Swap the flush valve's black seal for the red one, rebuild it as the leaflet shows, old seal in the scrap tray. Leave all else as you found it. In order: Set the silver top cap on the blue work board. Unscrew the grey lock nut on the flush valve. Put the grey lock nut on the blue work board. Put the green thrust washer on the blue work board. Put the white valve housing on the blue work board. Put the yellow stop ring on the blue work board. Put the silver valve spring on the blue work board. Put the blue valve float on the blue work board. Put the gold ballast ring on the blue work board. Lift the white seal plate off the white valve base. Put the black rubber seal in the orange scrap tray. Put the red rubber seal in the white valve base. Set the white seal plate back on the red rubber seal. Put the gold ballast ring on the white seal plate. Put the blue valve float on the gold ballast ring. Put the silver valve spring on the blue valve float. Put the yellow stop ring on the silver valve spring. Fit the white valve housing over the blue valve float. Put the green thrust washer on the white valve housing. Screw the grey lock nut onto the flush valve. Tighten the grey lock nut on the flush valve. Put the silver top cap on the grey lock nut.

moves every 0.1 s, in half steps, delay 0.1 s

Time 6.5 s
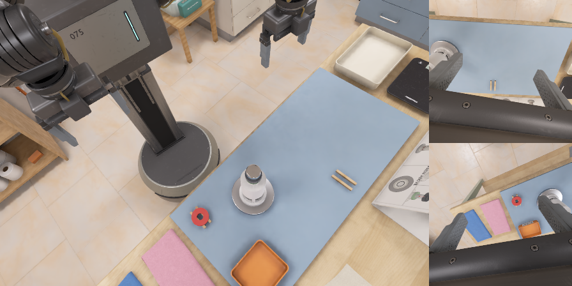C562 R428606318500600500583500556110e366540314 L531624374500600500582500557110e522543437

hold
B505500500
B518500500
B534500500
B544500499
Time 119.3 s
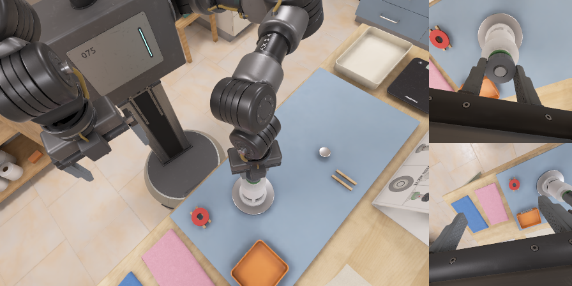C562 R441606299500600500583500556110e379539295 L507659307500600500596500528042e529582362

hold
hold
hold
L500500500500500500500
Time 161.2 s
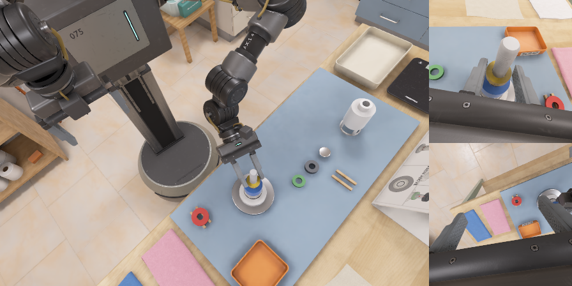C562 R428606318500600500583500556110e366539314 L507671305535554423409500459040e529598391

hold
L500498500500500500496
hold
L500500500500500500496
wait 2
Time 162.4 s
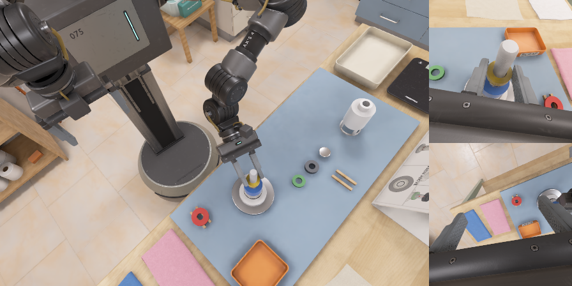C562 R428606318500600500583500556110e366539314 L507669305535554423409500459037e529596391

L498466500
L498468500
L498468500e492470498
L498466498
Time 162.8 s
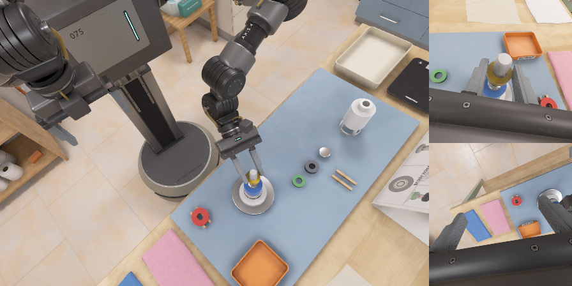C562 R428606318500600500583500556110e366539314 L507663305535554423409500459037e528592392

L498468500
L498470500
L498470500
L498468500
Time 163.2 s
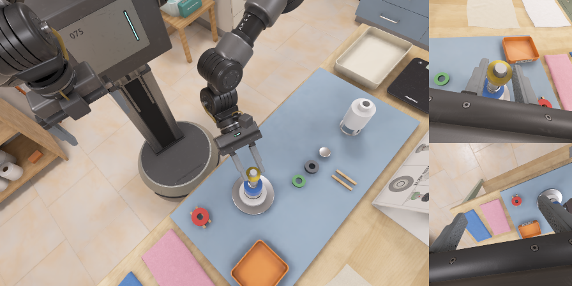C562 R428606318500600500583500556110e366539314 L507657305535554423409500459037e527587392

L498466500
L500466502
L510468512
L522472526500498500500
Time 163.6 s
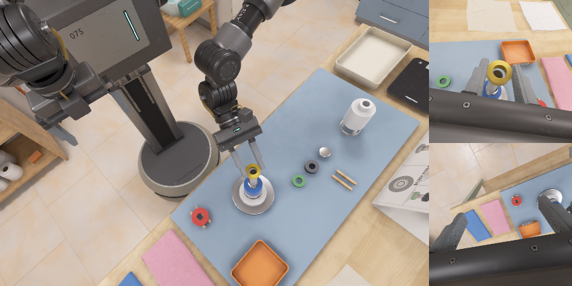C562 R428606318500600500583500556110e366539314 L507651305535554423409500459037e528583394

L542486546500496500500
L559500565500494500500
L569510577502494500500e551508583
L571510579500494500500e551512591
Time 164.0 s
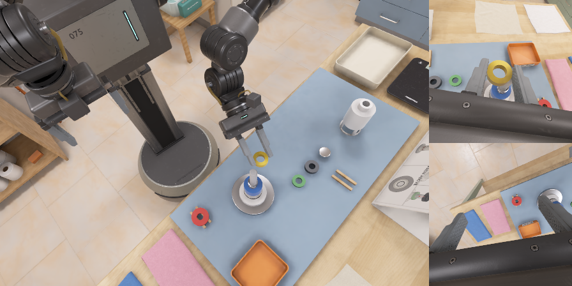C562 R428606318500600500583500556110e366539314 L515649315537554424410500457037e535583406

L573508577500494500500e551516601
L573510577e549524608
L573516577500494500500
L573524577500494500500
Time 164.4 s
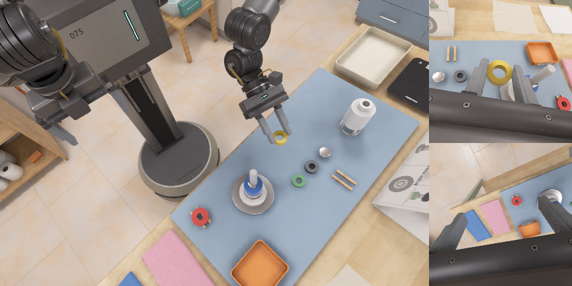C562 R428606318500600500583500556110e366539314 L529651330539554426411500453037e544587426

L573530575500494500500
L573538571500494500500
L567548563
L561560559500496500500
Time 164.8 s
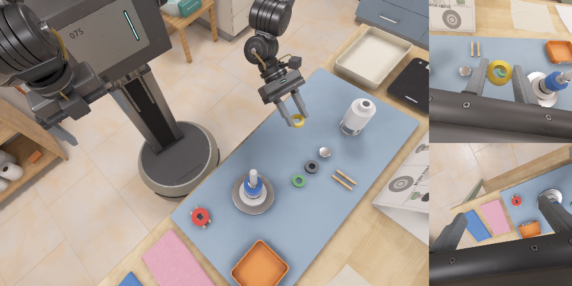C562 R428606318500600500583500556110e366539314 L543657344542554428414500450037e549598448

L559570557500496500500e503556584
L557574555498494500500
L557572553498494500500
L557574553500494500500
